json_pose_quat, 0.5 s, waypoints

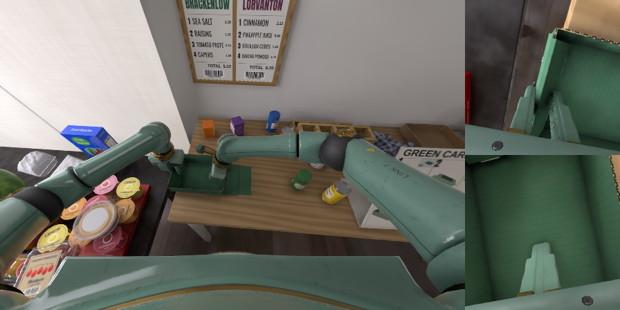R 430 85 16, 3 37 -93, 100 -6 0, 0. L 438 230 40, 1 0 -100, -6 -100 0, 19. Base. Head 0 54. Camera 122 0 590, 58 0 -81, 0 -100 0
{"right": {"position": [0.430, 0.085, 0.016], "rotation": [0.129, -0.715, -0.673, -0.140], "gripper": 0.000}, "left": {"position": [0.438, 0.230, 0.040], "rotation": [0.002, -1.000, 0.029, -0.003], "gripper": 0.019}, "base": [0.000, 0.000, 0.000], "head": [-0.001, 0.948]}

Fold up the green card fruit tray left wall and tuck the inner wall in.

{"right": {"position": [0.430, 0.084, 0.008], "rotation": [0.129, -0.716, -0.673, -0.136]}, "left": {"position": [0.438, 0.231, 0.033], "rotation": [0.001, -1.000, 0.029, 0.002], "gripper": 0.009}}
